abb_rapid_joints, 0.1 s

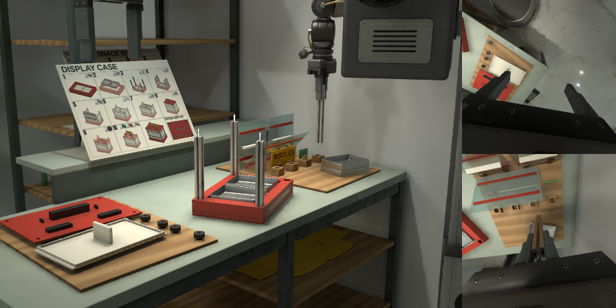R joints 107 87 -113 97 -84 0 -66, 350 -634 251, 0 -1 -100, -26 -97 1, 18. L joints -29 132 28 118 -64 27 145, 432 420 427, 0 0 -100, 0 100 0, 110. Torso joints 915. Base. Camera -50 1121 454, 37 -90 -22, -92 -38 0
T_ROB_R: MoveAbsJ [106.9,87.5,-113.1,96.5,-83.8,-0.5,-66.0], vmax, fine, tool0;
T_ROB_R: g_MoveTo 17.8;
T_ROB_L: MoveAbsJ [-29.0,132.4,27.8,118.1,-64.0,27.5,145.5], vmax, fine, tool0;
T_ROB_L: g_MoveTo 110.0;
Set_torso [915.4];
Set_base [0.0,0.0,0.0];

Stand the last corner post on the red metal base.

T_ROB_R: MoveAbsJ [105.5,86.3,-112.0,106.1,-83.5,-0.8,-57.8], vmax, fine, tool0;
T_ROB_R: g_MoveTo 0.0;
T_ROB_L: MoveAbsJ [-29.0,132.4,27.8,118.0,-64.0,27.4,145.4], vmax, fine, tool0;
Set_base [-0.1,0.0,0.0];
